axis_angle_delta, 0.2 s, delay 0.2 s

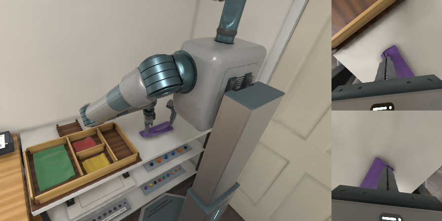R 435 -202 45, 9 5 -99, -90 -43 -10, 3. L 437 12 43, 8 -5 -100, 89 -45 10, 4. Base. Camera -319 550 855, 62 -56 -56, -60 -79 12

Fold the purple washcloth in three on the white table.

right position: 0.4 -0.1 0.3; rotation: 0.51 0.08 -0.85 1.3; gripper: 0.0
left position: 0.4 0.1 0.5; rotation: -0.42 0.06 0.91 1.1; gripper: 0.3
